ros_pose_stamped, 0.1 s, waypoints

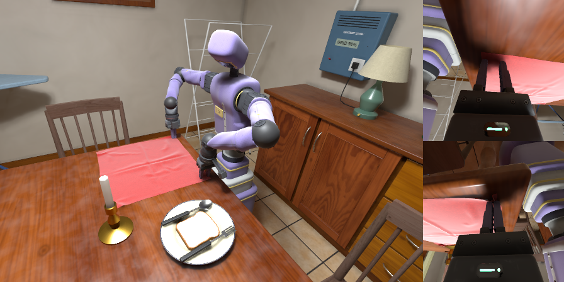R 258 -202 14, 0 17 -99, -100 0 0, 2. L 265 151 17, -1 -17 -99, 100 -1 -1, 21. Camera 623 753 596, -46 -73 -51, -86 50 6
right_pose: {position: {x: 0.2582, y: -0.2016, z: 0.0143}, orientation: {x: -0.705, y: 0.704, z: 0.060, w: 0.062}}
right_gripper: {position: 0.0016}
left_pose: {position: {x: 0.2646, y: 0.1509, z: 0.0166}, orientation: {x: 0.707, y: 0.702, z: -0.064, w: 0.057}}
left_gripper: {position: 0.0210}

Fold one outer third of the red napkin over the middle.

right_pose: {position: {x: 0.2576, y: -0.2014, z: 0.0115}, orientation: {x: -0.705, y: 0.704, z: 0.062, w: 0.061}}
right_gripper: {position: 0.0056}
left_pose: {position: {x: 0.2645, y: 0.1510, z: 0.0106}, orientation: {x: 0.705, y: 0.703, z: -0.066, w: 0.063}}
